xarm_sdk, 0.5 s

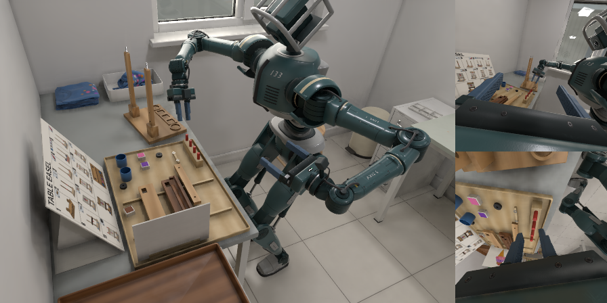R 405 -139 137, 8 53 -84, -93 -26 -26, 31. L 301 380 303, 34 -93 14, -94 -35 0, 110. Base. Camera 779 981 876, -37 -70 -61, -90 42 6
right.set_servo_cartesian([404.5, -138.5, 137.2, -163.0, 28.3, -66.1])
right.set_gripper_position(237)
left.set_servo_cartesian([301.5, 380.1, 302.6, -0.3, -82.1, 110.7])
left.set_gripper_position(850)
base.move(0.0, 0.0, 0.0)

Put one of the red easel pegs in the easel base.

right.set_servo_cartesian([403.0, -117.6, 121.3, -174.9, 42.4, -83.3])
right.set_gripper_position(190)
left.set_servo_cartesian([301.4, 380.2, 302.5, -0.3, -82.1, 110.6])
